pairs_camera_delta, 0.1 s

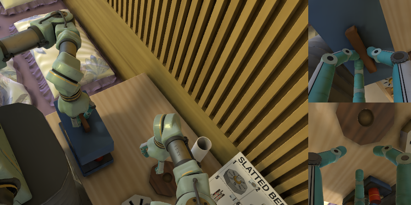R 8 205 939, -13 56 82, -79 44 -43, 57, tips 0 -36 146, 31 19 146, -32 18 146. L -254 56 880, -9 53 84, 83 -42 35, 10, tips 0 23 146, 8 -4 143, -5 -4 143. Camera 1741, 13 -56 -82

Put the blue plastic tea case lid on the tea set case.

R: position x=+0 y=+0 z=+0 grip=+1 thumb thumb_x=+0 thumb_y=-1 thumb_z=+0 index index_x=+0 index_y=+0 index_z=+0 middle middle_x=+0 middle_y=+0 middle_z=+0 | L: position x=-1 y=+2 z=+2 grip=+1 thumb thumb_x=+0 thumb_y=-30 thumb_z=-19 index index_x=-7 index_y=+19 index_z=-10 middle middle_x=+9 middle_y=+20 middle_z=-12
